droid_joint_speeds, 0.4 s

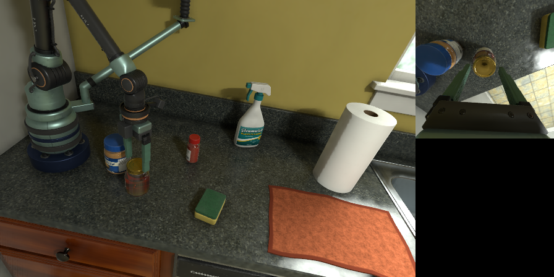R joints -30 3 133 43 108, 262 153 115, 0 0 -100, 98 21 0, 67. Camera 764 -53 583, -61 55 -57, 60 79 13

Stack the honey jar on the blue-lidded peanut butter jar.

[0.00, 0.00, 0.00, 0.00, 0.00, 0.50]
